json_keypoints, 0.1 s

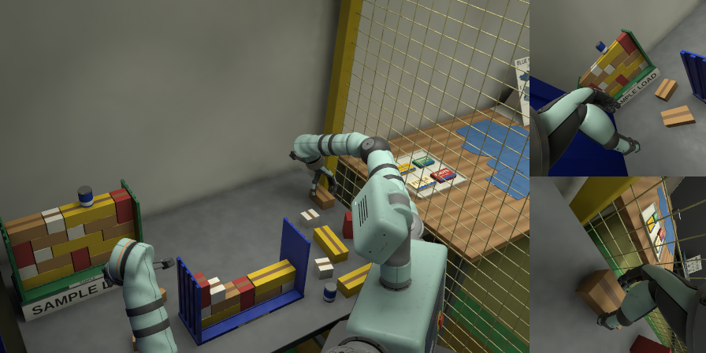R 415 -609 38, -13 35 -93, -62 -76 -20, 54, tips 12 6 105, 17 73 105, 4 72 106. L 598 258 277, 0 -1 -100, -91 42 -1, 63, tips 13 -2 105, 18 -77 105, 3 -77 105. Base. Camera 11 903 1188, 31 -75 -58, -91 -42 5
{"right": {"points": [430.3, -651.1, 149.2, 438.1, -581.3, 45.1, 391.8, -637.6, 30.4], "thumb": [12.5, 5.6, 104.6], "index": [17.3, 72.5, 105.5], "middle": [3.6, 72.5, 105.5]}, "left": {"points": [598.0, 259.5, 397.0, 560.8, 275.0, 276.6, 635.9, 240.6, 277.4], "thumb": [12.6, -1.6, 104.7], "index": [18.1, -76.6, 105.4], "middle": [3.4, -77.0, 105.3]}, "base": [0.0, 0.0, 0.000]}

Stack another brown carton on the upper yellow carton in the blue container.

{"right": {"points": [429.5, -650.8, 138.9, 430.7, -589.4, 32.5, 398.1, -629.2, 22.1], "thumb": [12.4, 14.7, 104.5], "index": [17.3, 63.1, 105.5], "middle": [3.6, 61.9, 105.5]}, "left": {"points": [597.8, 259.5, 397.1, 560.5, 275.1, 276.7, 636.0, 240.5, 277.5], "index": [18.1, -76.7, 105.4], "middle": [3.4, -77.1, 105.3]}}
